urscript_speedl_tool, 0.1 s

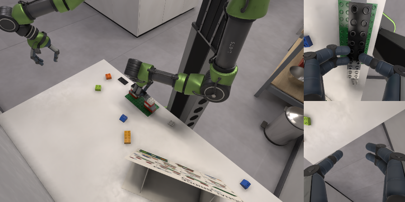R -447 665 712, 1 100 1, -94 1 -35, 46, tips 0 -33 146, 12 31 146, -12 31 146. L 34 781 639, 0 100 1, 70 -1 72, 15, tips 0 16 127, 12 -16 130, -12 -16 130. Base. Camera 1629, 9 80 60, 99 -11 0

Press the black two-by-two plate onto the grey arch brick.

speedl(in_tool([0.000, 0.000, 0.000, 0.00, 0.00, 0.00]), a=5) # right
rq_move(161) # right
set_thumb([0.000, 0.000, 0.000]) # right
set_index([0.000, 0.000, 0.000]) # right
set_middle([0.000, 0.000, 0.000]) # right
speedl(in_tool([0.001, 0.000, -0.030, 0.00, 0.00, 0.00]), a=5) # left
rq_move(255) # left
set_thumb([0.000, 0.040, 0.010]) # left
set_index([0.000, -0.030, 0.010]) # left
set_middle([0.000, -0.030, 0.010]) # left
set_base([0.000, 0.000, 0.00])
